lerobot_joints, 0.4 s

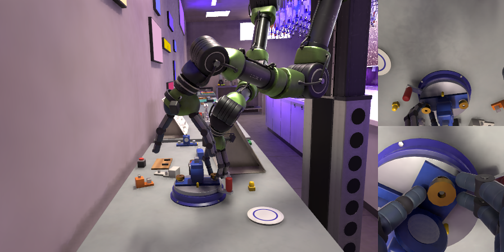R joints -49 25 52 -35 -98 -59, 449 108 78, 0 0 -100, -33 94 0, 31, tips 0 -24 146, 12 23 147, -12 23 147. L joints 16 16 93 28 -80 136, 600 320 233, 0 0 -100, 86 -50 0, 126, tips 0 75 145, 12 -74 147, -12 -74 147. Torso joints 842. Base. Camera 743 989 415, -23 -96 -18, -97 24 -4
{"right_j1.pos": -49.1, "right_j2.pos": 25.4, "right_j3.pos": 52.4, "right_j4.pos": -34.6, "right_j5.pos": -98.4, "right_j6.pos": -58.9, "right_grip.pos": 24, "right_thumb_x.pos": 0.0, "right_thumb_y.pos": -24.2, "right_thumb_z.pos": 145.7, "right_index_x.pos": 11.5, "right_index_y.pos": 23.4, "right_index_z.pos": 147.0, "right_middle_x.pos": -11.5, "right_middle_y.pos": 23.5, "right_middle_z.pos": 147.1, "left_j1.pos": 16.3, "left_j2.pos": 16.0, "left_j3.pos": 92.8, "left_j4.pos": 28.3, "left_j5.pos": -80.1, "left_j6.pos": 135.7, "left_grip.pos": 100, "left_thumb_x.pos": 0.0, "left_thumb_y.pos": 75.2, "left_thumb_z.pos": 145.4, "left_index_x.pos": 11.5, "left_index_y.pos": -74.1, "left_index_z.pos": 146.5, "left_middle_x.pos": -11.5, "left_middle_y.pos": -74.1, "left_middle_z.pos": 146.5, "t1.pos": 841.6, "forward.pos": 0.0, "left.pos": 0.0, "turn_left.pos": 0.0}

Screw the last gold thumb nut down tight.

{"right_j1.pos": -49.0, "right_j2.pos": 25.3, "right_j3.pos": 52.5, "right_j4.pos": -34.5, "right_j5.pos": -98.4, "right_j6.pos": -58.8, "right_grip.pos": 15, "right_thumb_x.pos": 0.0, "right_thumb_y.pos": -19.2, "right_thumb_z.pos": 145.7, "right_index_x.pos": 11.5, "right_index_y.pos": 15.5, "right_index_z.pos": 147.0, "right_middle_x.pos": -11.5, "right_middle_y.pos": 18.0, "right_middle_z.pos": 147.1, "left_j1.pos": 16.3, "left_j2.pos": 16.0, "left_j3.pos": 92.8, "left_j4.pos": 28.3, "left_j5.pos": -80.1, "left_j6.pos": 135.7, "left_grip.pos": 100, "left_thumb_x.pos": 0.0, "left_thumb_y.pos": 75.2, "left_thumb_z.pos": 145.4, "left_index_x.pos": 11.5, "left_index_y.pos": -74.1, "left_index_z.pos": 146.5, "left_middle_x.pos": -11.5, "left_middle_y.pos": -74.1, "left_middle_z.pos": 146.5, "t1.pos": 841.6, "forward.pos": 0.1, "left.pos": 0.0, "turn_left.pos": 0.0}
